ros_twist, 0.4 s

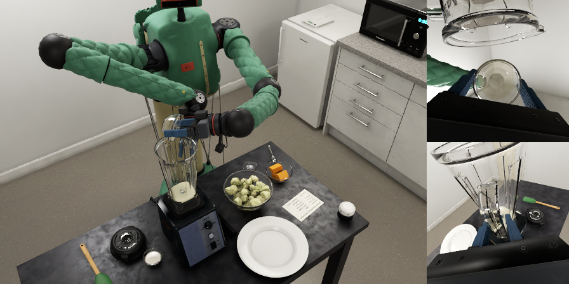R 706 -368 358, 62 -60 -50, -69 -72 0, 32. L 764 -429 545, -65 -74 -17, 67 -66 35, 90. Camera 1597 -787 1267, -65 39 -66, 54 84 -4

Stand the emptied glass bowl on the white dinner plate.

right_twist: {linear: {x: -0.013, y: 0.011, z: 0.009}, angular: {x: 0.00, y: 0.00, z: -0.01}}
right_gripper: {position: 0.050}
left_twist: {linear: {x: -0.030, y: -0.024, z: -0.007}, angular: {x: 0.45, y: -0.55, z: -0.08}}
left_gripper: {position: 0.075}
